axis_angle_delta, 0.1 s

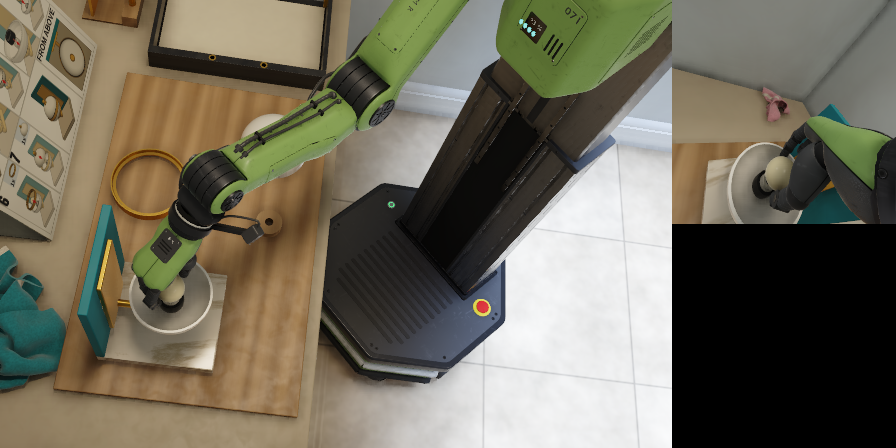R 664 -111 182, 0 0 -100, 99 11 0, 31, tips 11 14 125, 20 75 125, 7 45 69, -10 42 62. Base. Camera 864 253 1357, -37 -23 -90, -76 63 15

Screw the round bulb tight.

position: 0.0 0.0 0.0; rotation: -0.32 0.88 -0.35 0.1; gripper: 2.1; thumb: -1.8 0.8 0.0; index: 1.7 -0.8 0.0; middle: 0.0 0.0 -0.1; ring: 0.0 0.0 -0.1
base: 0.0 0.0 0.0
